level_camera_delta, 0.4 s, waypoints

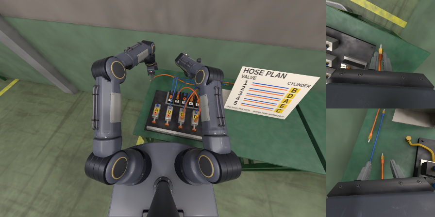R 262 627 639, 64 76 7, 11 0 -99, 51. L -79 582 599, 3 100 0, -11 0 99, 10. Base. Head 0 60. Camera 716, 0 87 50, 100 0 0

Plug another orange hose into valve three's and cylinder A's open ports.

R530569499500509498471 L500500501500500500490 B500500500
